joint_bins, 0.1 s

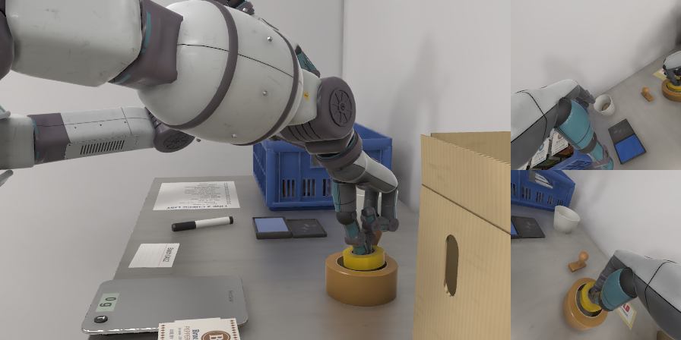R joints -14 138 45 97 108 -35 15, 848 -189 74, 3 1 -100, 86 50 3, 0, tips 21 51 152, 25 64 155, 8 54 88. L joints 124 33 -44 104 60 -115 51, 753 133 278, 0 0 -100, -100 0 0, 119, tips 21 13 152, 30 -130 154, 6 -130 154. Torso joints 280. Camera 611 -990 361, 9 98 -20, 100 -9 -1

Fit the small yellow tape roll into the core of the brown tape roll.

126 128 126 129 125 131 130 0 128 128 128 128 128 128 128 128 128 128 128 128 128 128 128 128 255 128 128 128 128 128 128 128 128 128 128
